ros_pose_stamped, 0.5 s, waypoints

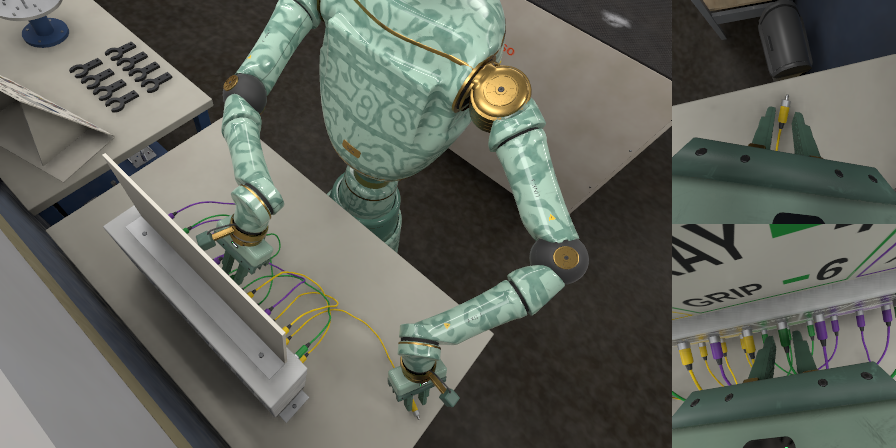R 582 64 184, 42 1 -91, 3 -100 1, 25. L 466 505 35, 17 39 -91, 90 -43 -1, 25. Base. Camera 716 385 982, -41 -28 -87, -69 72 9
right_pose: {position: {x: 0.5823, y: 0.0640, z: 0.1843}, orientation: {x: -0.976, y: -0.014, z: -0.217, w: 0.000}}
right_gripper: {position: 0.0247}
left_pose: {position: {x: 0.4663, y: 0.5048, z: 0.0355}, orientation: {x: -0.825, y: -0.522, z: -0.182, w: 0.120}}
left_gripper: {position: 0.0246}
base: {forward: 0.0000, left: 0.0000, turn_left: 0.000}

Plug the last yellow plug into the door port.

right_pose: {position: {x: 0.5230, y: 0.0278, z: 0.2067}, orientation: {x: -0.975, y: -0.059, z: -0.216, w: 0.008}}
left_pose: {position: {x: 0.4678, y: 0.5080, z: 0.0145}, orientation: {x: -0.824, y: -0.524, z: -0.181, w: 0.118}}
left_gripper: {position: 0.0000}
base: {forward: 0.0002, left: 0.0001, turn_left: 0.000}
